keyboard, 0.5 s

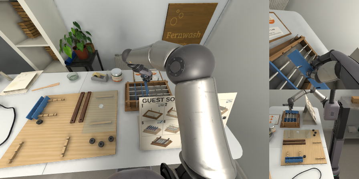R 69 395 419, 0 100 -1, 100 0 7, 0, tips 13 34 104, 20 45 105, 5 45 105, -8 36 47. Base. Head -6 49. Camera 563, 0 75 66, 100 0 0

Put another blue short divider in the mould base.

> a1 B 30 -44 0.0
